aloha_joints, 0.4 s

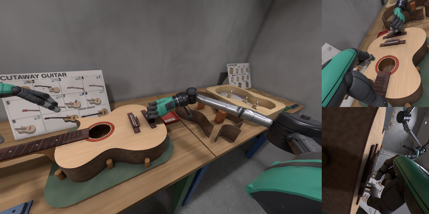R joints 71 71 -67 96 148 -53 -149, 554 -201 991, 73 52 -45, -56 83 3, 8, tips 17 31 107, 18 63 108, 6 44 73, -10 40 66, -22 40 59. L joints 66 51 -28 105 100 -83 -9, 483 154 1102, -6 -27 -96, -53 82 -20, 96, tips 15 12 123, 21 -106 124, 4 -106 125, -13 -107 122, -28 -104 102. Torso joints 232. Base. Camera 145 -42 1304, 74 -41 -53, -45 -89 6
[1.146, 0.897, -0.491, 1.833, 1.747, -1.452, -0.163, 1.00, 0.015, 0.012, 0.123, 0.021, -0.106, 0.124, 0.004, -0.106, 0.125, -0.013, -0.107, 0.122, -0.028, -0.104, 0.102, 1.236, 1.234, -1.168, 1.671, 2.576, -0.933, -2.593, 0.08, 0.017, 0.031, 0.107, 0.018, 0.063, 0.108, 0.006, 0.044, 0.073, -0.010, 0.040, 0.066, -0.022, 0.040, 0.059, 0.232, 0.000, 0.000, 0.000]

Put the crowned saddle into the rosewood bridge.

[1.146, 0.896, -0.491, 1.833, 1.746, -1.452, -0.163, 1.00, 0.015, 0.012, 0.123, 0.021, -0.106, 0.124, 0.004, -0.106, 0.125, -0.013, -0.107, 0.122, -0.028, -0.104, 0.102, 1.233, 1.286, -1.150, 1.715, 2.591, -0.943, -2.582, 0.07, 0.017, 0.031, 0.107, 0.018, 0.063, 0.108, 0.006, 0.043, 0.074, -0.010, 0.040, 0.066, -0.021, 0.039, 0.059, 0.232, 0.000, 0.000, 0.000]
